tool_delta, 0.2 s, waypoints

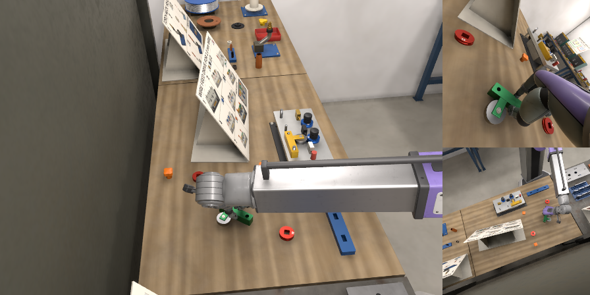R 9 810 636, 6 100 -4, 55 0 83, 0, tips 15 33 121, 16 63 122, 7 33 70, -8 29 65, -17 31 57. Base. Camera 834, -3 67 75, 100 5 0

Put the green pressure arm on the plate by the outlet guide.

R500500496500500500500t504533483i506467486m500500500r500500499l501500501 B500501500
